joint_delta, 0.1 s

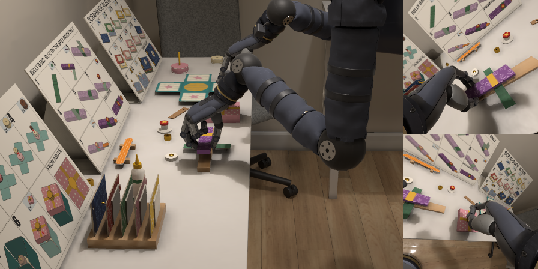R joints 27 28 -57 125 7 -96 61, 434 -78 129, 0 0 -100, 100 0 0, 0, tips 33 79 95, 28 107 124, 5 41 64, -10 37 60, -22 37 57. L joints -4 11 -24 119 -18 -85 46, 433 164 51, 0 -1 -100, -94 -35 0, 27, tips 15 -24 124, 24 -67 125, 7 -66 125, -10 -42 56, -22 -42 51. Torso joints 763. Camera -215 1494 740, 40 -82 -41, -90 -43 -3

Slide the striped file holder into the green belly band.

R498504501503501501500500t500499500i501503498m500500500r500500498l500500499 L500499499499499500500485t501487497i499507498m500507497r500501501l500500500
